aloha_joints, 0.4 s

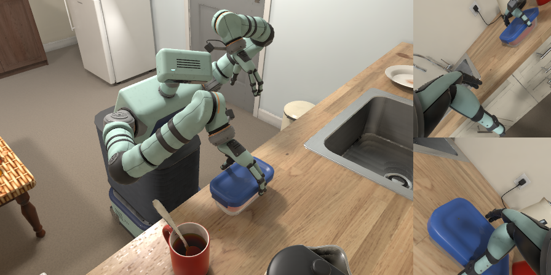R joints 123 59 -40 79 -162 126 174, 718 -198 59, 7 0 -100, 100 0 7, 81, tips 13 -24 95, 18 101 97, 4 101 98. L joints 170 62 -81 100 148 -124 118, 503 66 134, 0 0 -100, -100 0 0, 81, tips 13 10 103, 18 -89 104, 3 -90 105. Torso joints 5. Camera 1048 -659 616, -56 57 -60, 71 70 0
[2.975, 1.076, -1.408, 1.750, 2.589, -2.170, 2.065, 1.00, 0.013, 0.010, 0.103, 0.018, -0.089, 0.104, 0.003, -0.090, 0.105, 2.147, 1.025, -0.696, 1.379, -2.833, 2.194, 3.029, 1.00, 0.013, -0.024, 0.095, 0.018, 0.101, 0.097, 0.004, 0.101, 0.098, 0.005]

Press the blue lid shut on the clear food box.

[2.973, 1.077, -1.407, 1.751, 2.588, -2.169, 2.065, 1.00, 0.013, 0.010, 0.103, 0.018, -0.089, 0.104, 0.003, -0.090, 0.105, 2.251, 1.002, -0.744, 1.271, -2.830, 2.234, 2.968, 1.00, 0.013, -0.022, 0.096, 0.018, 0.101, 0.097, 0.004, 0.101, 0.098, 0.005]
